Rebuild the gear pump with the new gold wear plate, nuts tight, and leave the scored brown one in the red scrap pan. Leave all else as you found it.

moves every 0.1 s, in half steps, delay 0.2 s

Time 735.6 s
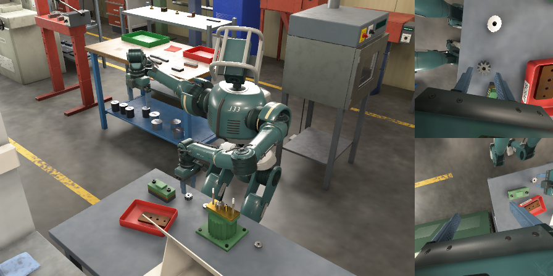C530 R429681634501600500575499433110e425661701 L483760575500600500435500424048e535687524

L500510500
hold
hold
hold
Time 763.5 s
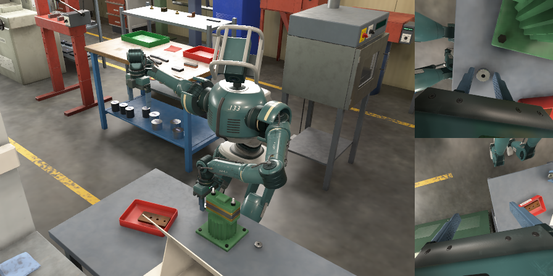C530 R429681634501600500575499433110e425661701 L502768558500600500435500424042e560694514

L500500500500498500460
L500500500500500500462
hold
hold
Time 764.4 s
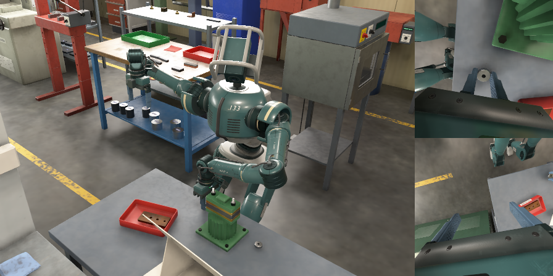C530 R429681634501600500575499433110e425661701 L502767558500600500435500424028e560694514

L501422496500480500500
L504440493499460498500
L505444488499430498500
L504442486500406500500e515468500
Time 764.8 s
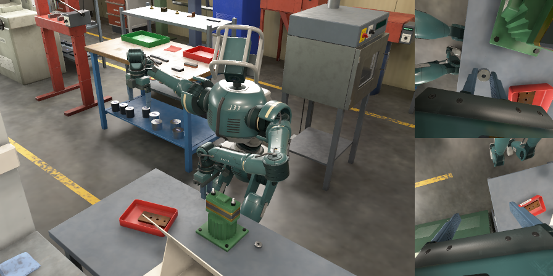C530 R429681634501600500575499433110e425661701 L502751558500600500440499420028e562685513

L506440484498392501500e520462498
L507436481498386501500e523464500
L507436481501386502500e523466502
L507440481500386500500e523464502
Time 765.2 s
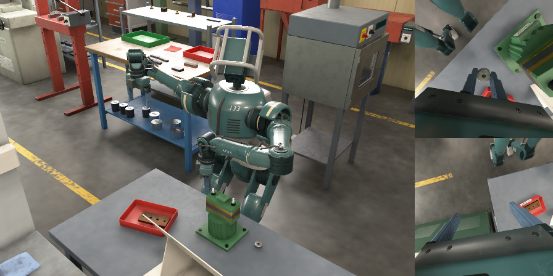C530 R429681634501600500575499433110e425661701 L504739555500600499500499400028e565678513

L508442477500384500500
L506446471498382501500
L507452465498382501500
L507460460498384501500e528472504
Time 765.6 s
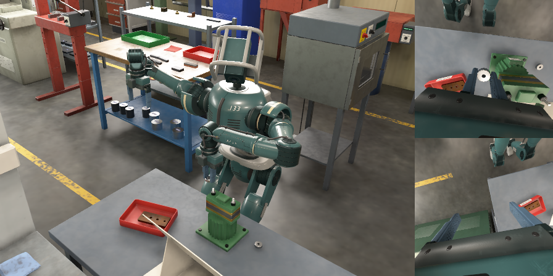C530 R429681634501600500575499433110e425661701 L505726550500600500575500434028e570671514

L506466457500386500500e529472506
L507470450498386501500
L506478446498390501500
L506484446499398502500
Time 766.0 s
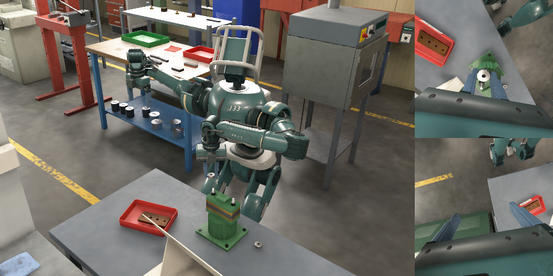C530 R429681634501600500575499433110e425661701 L507716542500600500599500514028e576665515

L504496457498424501500
L503508472498448501500
L501518487500474500500
L501522496500492500500
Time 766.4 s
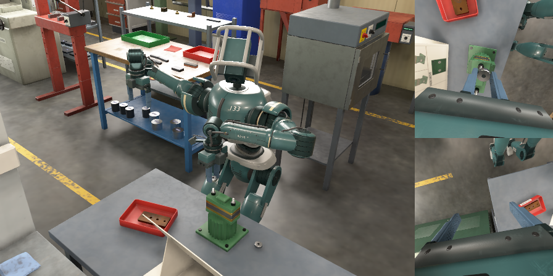C530 R429681634501600500575499433110e425661701 L508713531500600499565500576028e581664515

L499518498
L500512500500500500500
hold
hold
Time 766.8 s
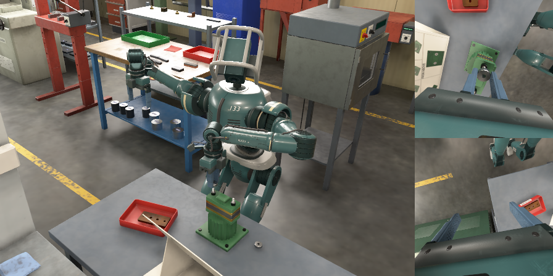C530 R429681634501600500575499433110e425661701 L508717529500600499555500583028e581666515

hold
L498506501501500502500
L498512501502500501500
L500514500
L500512500
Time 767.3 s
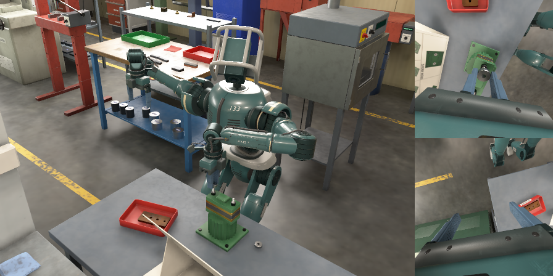C530 R429681634501600500575499433110e425661701 L508718530500600500555500583028e582666515

L500510500
L500504500
hold
hold
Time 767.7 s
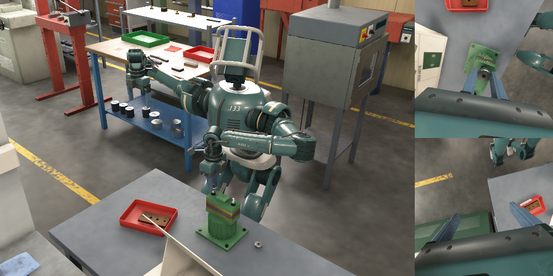C530 R429681634501600500575499433110e425661701 L508721529500600500555500583028e582668515

L500508500
L500514500500506500500
L500510500500542500500e502500499
L498504501501582502500e500502500
L498504501501606502500
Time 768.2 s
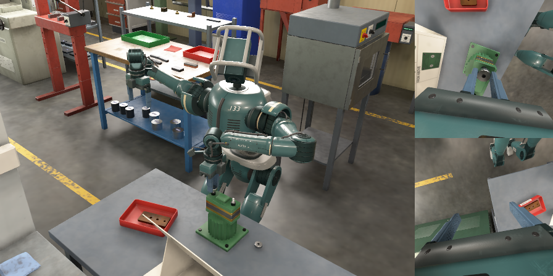C530 R429681634501600500575499433110e425661701 L508722529500600500556500583028e582668514

L498504501501618502500
L498504501501622502500e499510498
L498504501502622501500
L498504499502622501500
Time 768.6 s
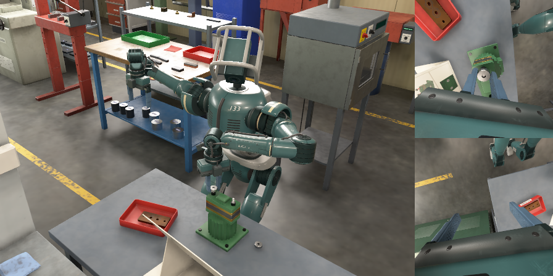C530 R429681634501600500575499433110e425661701 L509723530500600500597500526028e582670514

L496502499501622502500e499510498
L496502499501622502500
L496502501501622502500
L494502502501620502500e498508499
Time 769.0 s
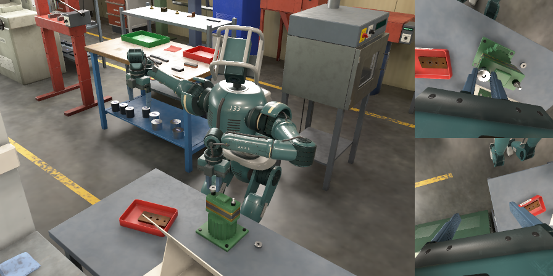C530 R429681634501600500575499433110e425661701 L509723530500600500580500440028e582672514

L494502502502622501500
L494502502502622501500
L494502502502622501500e498508499
L495502504502622501500
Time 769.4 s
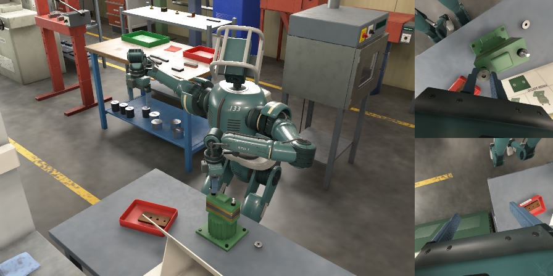C530 R429681634501600500575499433110e425661701 L509723529500600500504500400028e582673513

L495502504502622501500
L495502504502620501500e498508499
L495502505502622501500
L495502505502622501500
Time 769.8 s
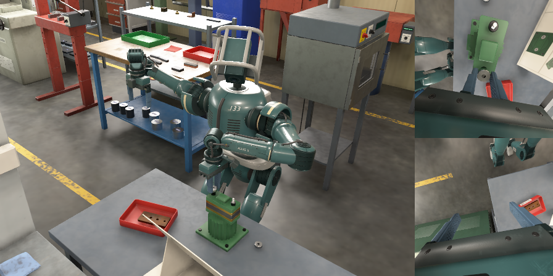C530 R429681634501600500575499433110e425661701 L509723529500600499425500434028e581675513

L495502505504624501500e496510499
L495502505504622499500
L497502505502620501500e500506500
L497502505502616501500
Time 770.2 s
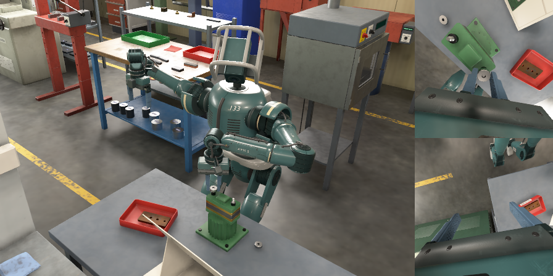C530 R429681634501600500575499433110e425661701 L509723529500600500402500518028e581677513

L497502505502600499500
L497502505502564501500
hold
hold
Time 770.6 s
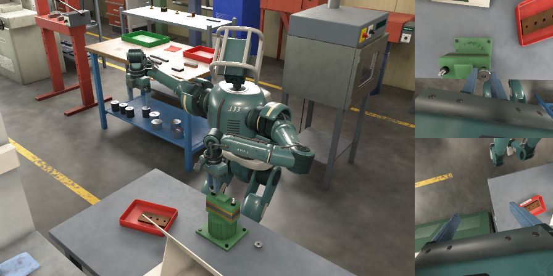C530 R429681634501600500575499433110e425661701 L509723529500600500446500584028e581678513

hold
L499502504500502500514
L499502504502502499510
L499502502
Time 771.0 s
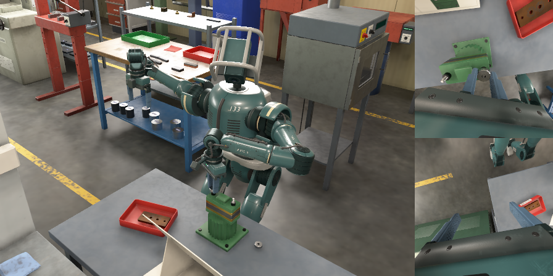C530 R429681634501600500575499433110e425661701 L509723529500600500455500589028e581679513

L500500500501498502500
L500500500501476502500
L500500500500436500500e504488501
L500500500499404498500
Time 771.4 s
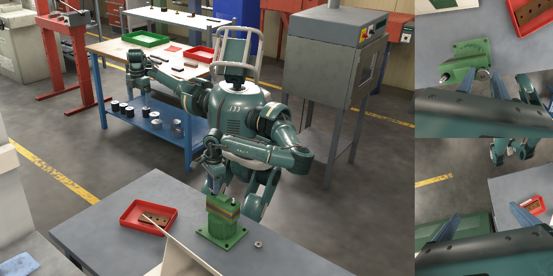C530 R429681634501600500575499433110e425661701 L508723530499600500454499589038e581679513

L500498500499386498500
L500498500500380500500
L500498500500380500500e502490501
L500500500500378500500
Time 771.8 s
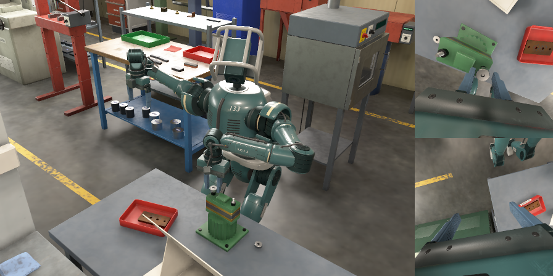C530 R429681634501600500575499433110e425661701 L508723530500600501407500536038e581677513

L500500500499378498500
L500500500499378498500
L500500500500378500500e501488502
L500500500500380500500
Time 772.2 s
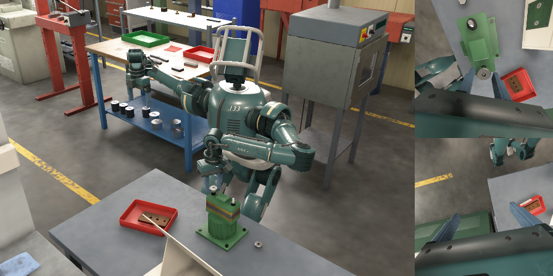C530 R429681634501600500575499433110e425661701 L508723530500600501414500450038e581676513

L500500500500380500500
L500500500499380498500
L500500500499380498500e501488502
L500500500500380500500
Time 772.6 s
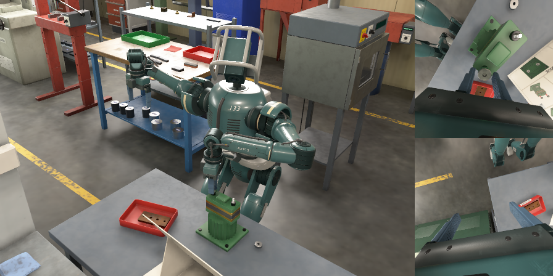C530 R429681634501600500575499433110e425661701 L508723530499600500485500401038e581674513

L500500500500380500500
L500500500500378500500e502490501
L500500500500380500500
L500500500500380500500
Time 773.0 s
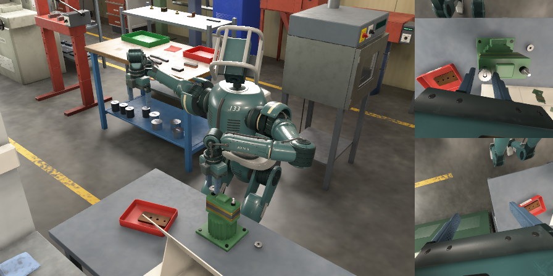C530 R429681634501600500575499433110e425661701 L508723530500600500568501426038e581673513

L500500500500380500500e499490502
L500500500500380500500
L500500500500382500500
L502500499500384500500e501486504
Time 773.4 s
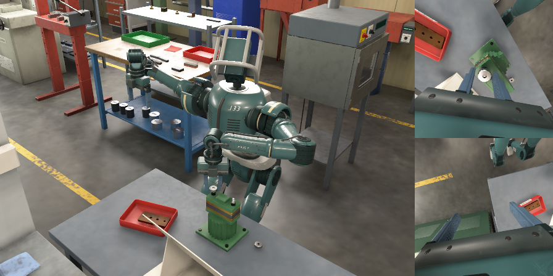C530 R429681634501600500575499433110e425661701 L508723530499600500600501507038e582670514

L500500500500390500500
L500498500500418500462
L500500500500460500500
hold
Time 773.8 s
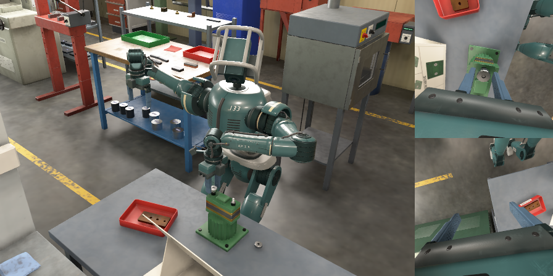C530 R429681634501600500575499433110e425661701 L508723530499600500563500578038e582668514

hold
hold
hold
L500500500500524500500
L500500500500564500500
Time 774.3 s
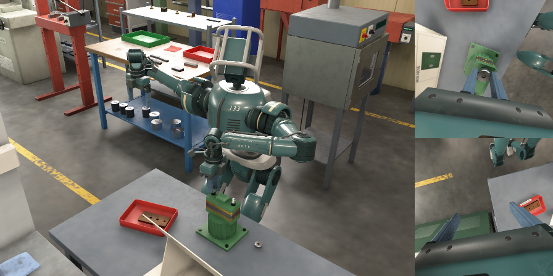C530 R429681634501600500575499433110e425661701 L508723530499600500555500584028e582668514

L500500500500596500500e499506498
L500500500500612500500
L499500498500620500500
L498500499500620500500e499508498
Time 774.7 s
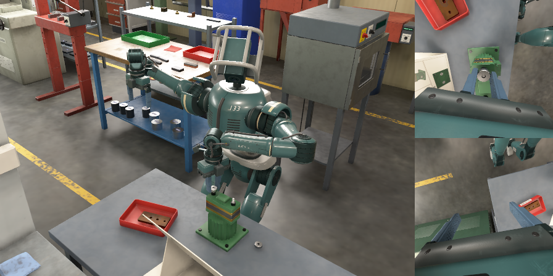C530 R429681634501600500575499433110e425661701 L509723530500600500589500545028e582669514

L498500499501620502500
L498500499501620502500
L496500499500620500500e498506499
L496500499501622502500
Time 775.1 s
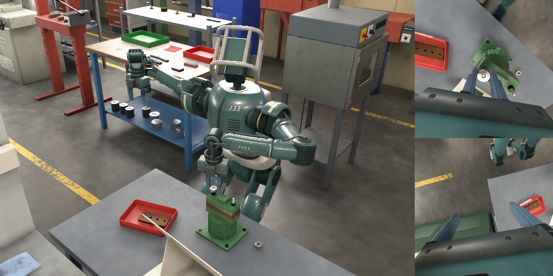C530 R429681634501600500575499433110e425661701 L509723530500600500591500460028e582671514

L494500500502622501500
L494500500501622502500e498506499
L494500502501620502500
L492500502502620501500
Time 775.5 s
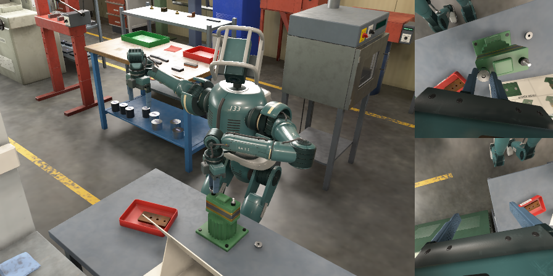C530 R429681634501600500575499433110e425661701 L509723529501600500526500403028e582673513

L492500502503620503500e498510499
L493500504503622503500e500504500
L493500504502622501500e499508498
L493500506502622501500e499508498
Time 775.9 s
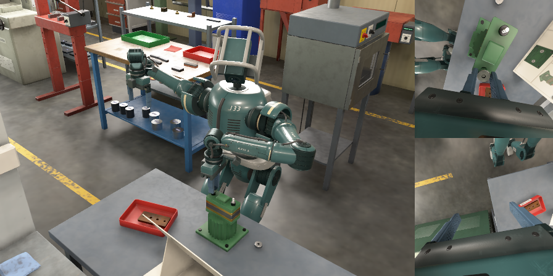C530 R429681634501600500575499433110e425661701 L509723529500600500441500419028e581675513

L495500505502622501500e498508499
L495500505502620501500
L495500505502620501500
L498500507502624501500e498504501
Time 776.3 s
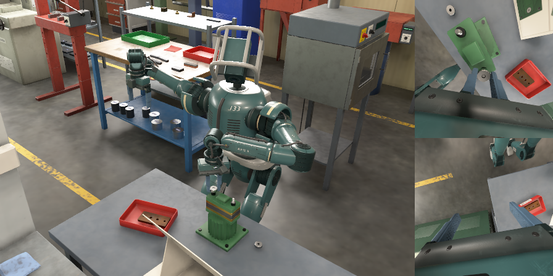C530 R429681634501600500575499433110e425661701 L509723529500600499400500495028e581676513

L498500507502618501500
L498500507502610499500
L499500504502584499500
L499500504504540499500
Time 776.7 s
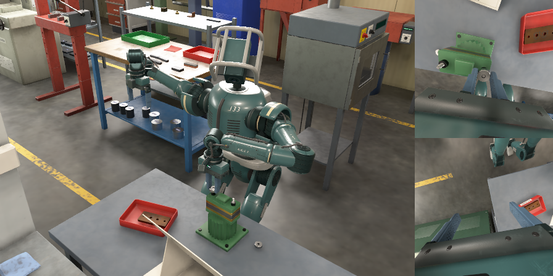C530 R429681634501600500575499433110e425661701 L508723529499600499433500574028e581678513

hold
hold
L499500504502500499515
L499500504502500499510
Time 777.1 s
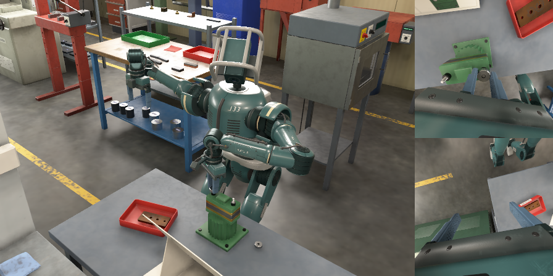C530 R429681634501600500575499433110e425661701 L508723529500600500455500589028e581679513

hold
hold
L502500499500492500500
L500500500500456500500
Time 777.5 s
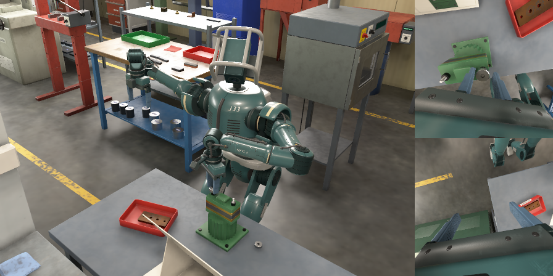C530 R429681634501600500575499433110e425661701 L508723530500600500456500590038e580679513

L500500500500418500500e504488501
L500500500500394500500
L500500500500382500500
L500500500500380500500
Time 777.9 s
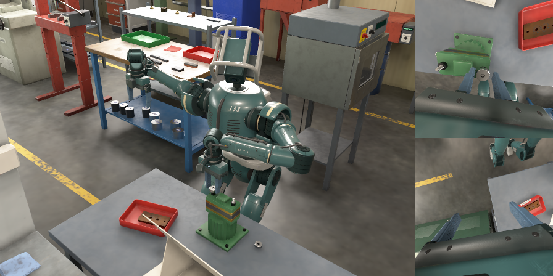C530 R429681634501600500575499433110e425661701 L508723529500600501423499564038e581678513

L500500500499380498500e502488501
L500500500499380498500
L500500500500380500500
L500500500500380500500
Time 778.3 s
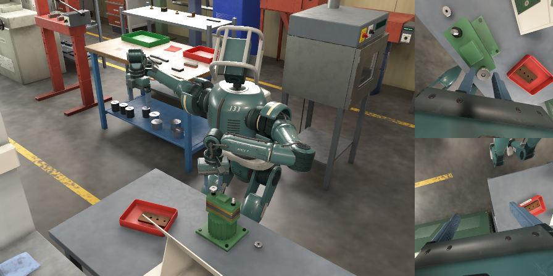C530 R429681634501600500575499433110e425661701 L508723530500600501402500481038e581676513

L500500500499378498500
L500500500499380498500e496490501
L500500500500380500500
L500500500500380500500e502488501
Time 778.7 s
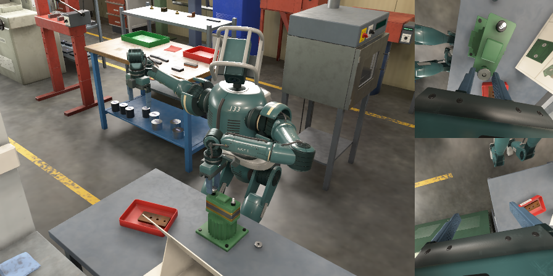C530 R429681634501600500575499433110e425661701 L508723530500600500453500412038e581675513

L500500500500380500500
L500500500500378500500
L500500500500380500500e501492502
L500500500500380500500
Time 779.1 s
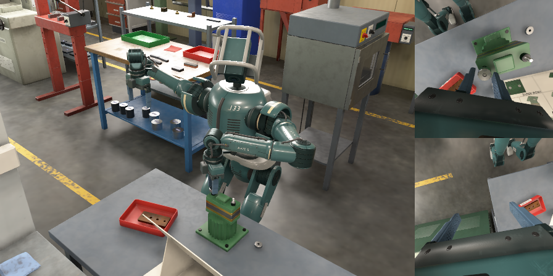C530 R429681634501600500575499433110e425661701 L508723530499600500539500408038e581673513

L500500500500380500500e501484504
L500500500502378499500
L500498500500380500500
L500500500499378498500
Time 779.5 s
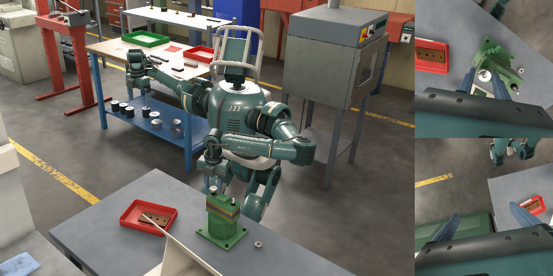C530 R429681634501600500575499433110e425661701 L508723529499600500596501473038e582671514

L500500500499382498500
L500500500500388500500e503484503
L500500500500398500462
L500500500500438500500
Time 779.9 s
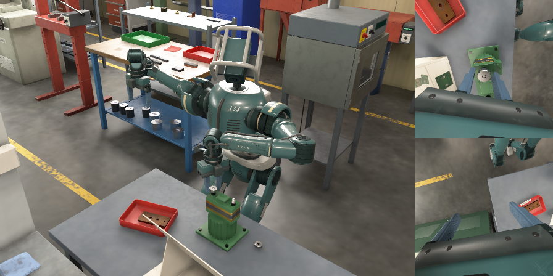C530 R429681634501600500575499433110e425661701 L508723530500600500582500557038e582670514

L500500500500476500500
hold
L500500500500508500500
L500500500500544500500
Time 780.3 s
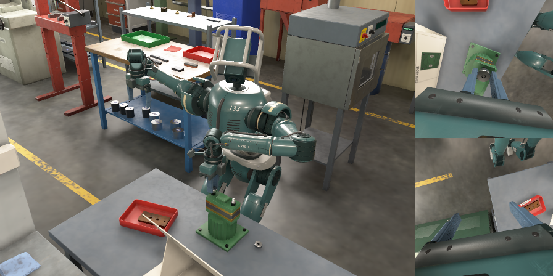C530 R429681634501600500575499433110e425661701 L508723530500600501555500584028e582668514

L500500500500582500500
L500500500501608502500
L500500500501618502500e499510498
L499500498501620502500
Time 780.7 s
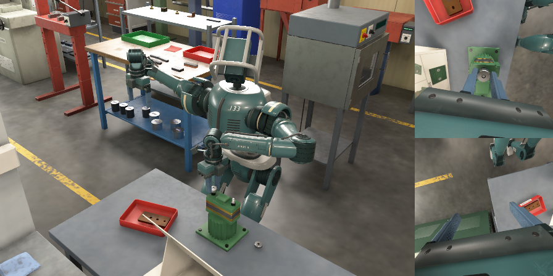C530 R429681634501600500575499433110e425661701 L508723530500600500583500555028e582669514

L498500499501620502500e498508499
L498500499501622502500
L496500499501622502500e498508499
L496500499501620502500
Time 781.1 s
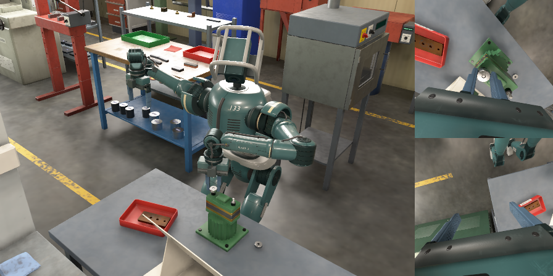C530 R429681634501600500575499433110e425661701 L509723530500600501595500470028e582671514

L496500499501622502500e498508499
L494500500501620504500
L494500500503620503500e502504499
L492500502502620501500
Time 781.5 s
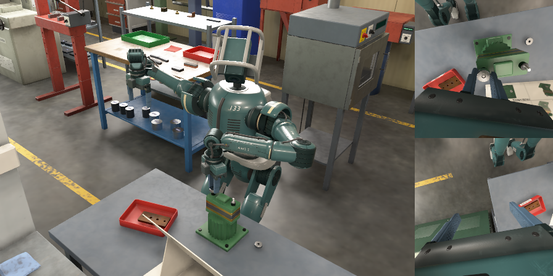C530 R429681634501600500575499433110e425661701 L509723529501600500536500407028e582673513

L492500502501622502500
L493500504503622503500
L493500504503622503500e500504500
L493500504502622501500
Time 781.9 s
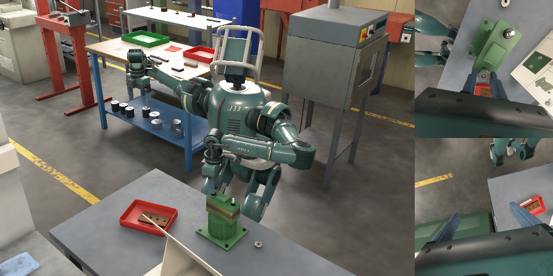C530 R429681634501600500575499433110e425661701 L509723529501600500450500413028e581675513

L493500506502622501500
L495500505502620501500
L495500505502622501500e498506499
L496500507502622501500
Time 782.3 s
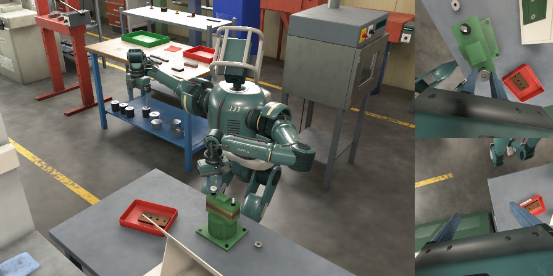C530 R429681634501600500575499433110e425661701 L509723529500600500401500484028e581676513

L498500507502620501500
L498500507502614501500e502504499
L498500507502602501500
L499500504502564501500
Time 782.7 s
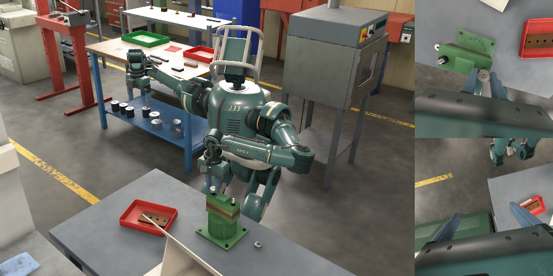C530 R429681634501600500575499433110e425661701 L509723529500600500425500566028e581678513

L499500504
hold
hold
L499500504502500499514
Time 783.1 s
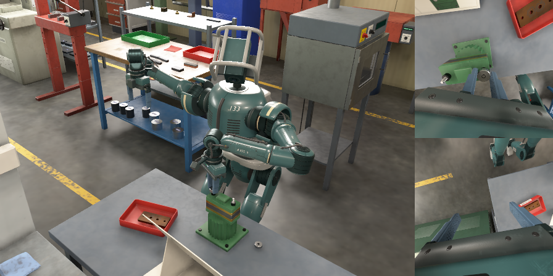C530 R429681634501600500575499433110e425661701 L508723529500600499455500589028e581678513

L499500504502500499510
hold
hold
L500500500502476499500
L500500500500436500500
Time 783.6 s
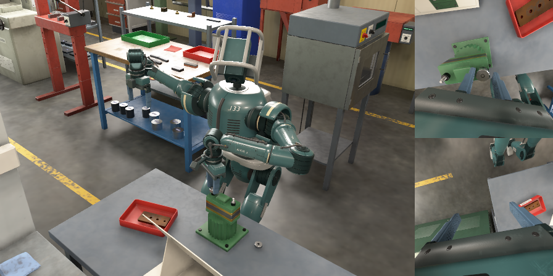C530 R429681634501600500575499433110e425661701 L508723530500600500456500590038e580678513

L500500500500404500500
L500500500500386500500e504490501
L500500500500380500500
L500500500499380498500
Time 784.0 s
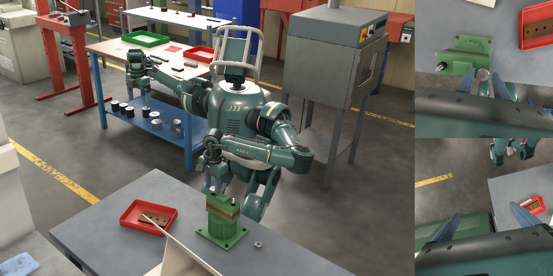C530 R429681634501600500575499433110e425661701 L508723530500600501423499564038e581678513

L500500500499380498500
L500500500500380500500e502490501
L502500499500378500500
L502500499500380500500
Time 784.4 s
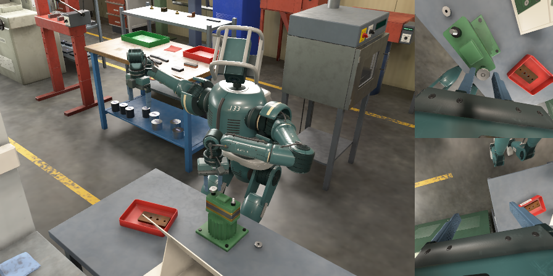C530 R429681634501600500575499433110e425661701 L508723529500600501402500482038e581677513

L500500500499378498500e502488501
L498500501499380498500
L498500501499382498500
L500500500500378500500
